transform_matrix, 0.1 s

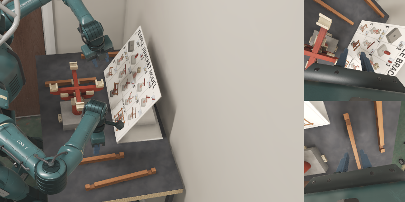R 390 -236 935, -1 0 -100, 2 -100 0, 34. L 457 65 1083, 20 26 -94, 94 23 26, 38. Base. Camera 233 -1152 2200, 24 64 -73, 96 -24 11
right matrix: 1.000 0.022 -0.006 0.390 0.022 -1.000 -0.002 -0.236 -0.006 0.002 -1.000 0.935; gripper: 0.034
left matrix: -0.287 0.937 0.201 0.457 0.938 0.231 0.260 0.065 0.197 0.263 -0.944 1.083; gripper: 0.038
base: 0.000 0.000 0.000

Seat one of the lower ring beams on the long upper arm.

right matrix: 1.000 0.021 0.000 0.395 0.021 -1.000 0.000 -0.234 0.000 0.000 -1.000 0.912
left matrix: -0.431 0.894 0.123 0.474 0.880 0.385 0.279 0.118 0.201 0.229 -0.952 1.089
